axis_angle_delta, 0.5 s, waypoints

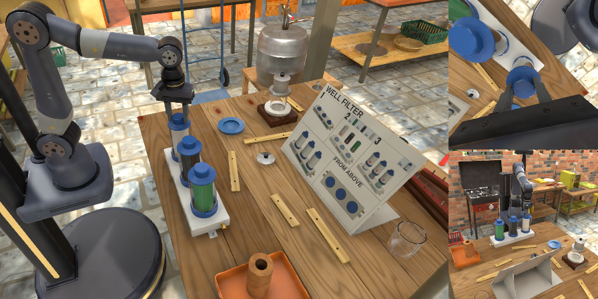R 440 -101 213, 0 0 -100, -85 52 0, 43. Camera 293 -897 782, 27 70 -67, 93 -36 0

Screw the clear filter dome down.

position: 0.1 0.1 0.1; rotation: 0.00 0.00 -1.00 65.7; gripper: 3.3
